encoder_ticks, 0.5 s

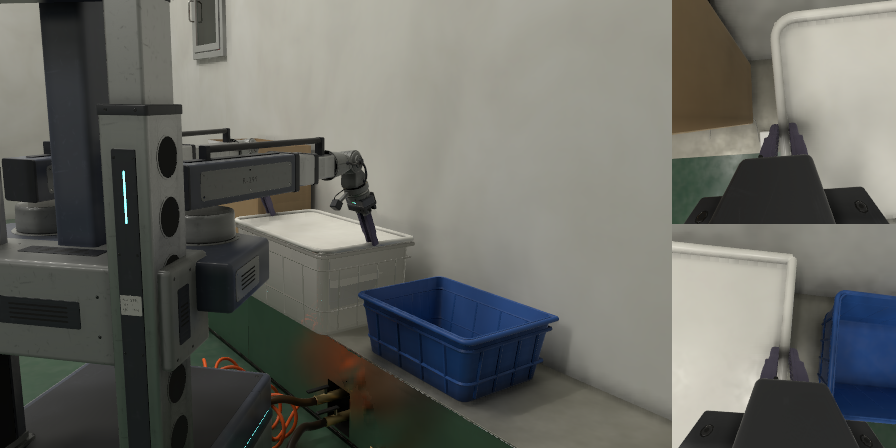R joints 23 62 62 -8 -70 22, 593 -436 256, 26 -25 -93, -69 -72 0, 14. L joints -10 210 234 12 -73 -36, 942 -30 257, 25 -25 -93, -70 -72 0, 14. Torso joints 267. Camera -1070 -667 641, 96 19 -20, 20 -98 1
2313,62,62,1962,1247,2295,14,1939,210,234,2190,1217,1635,14,267

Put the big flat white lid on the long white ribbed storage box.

2315,62,62,1963,1247,2293,34,1938,210,233,2183,1222,1641,34,268
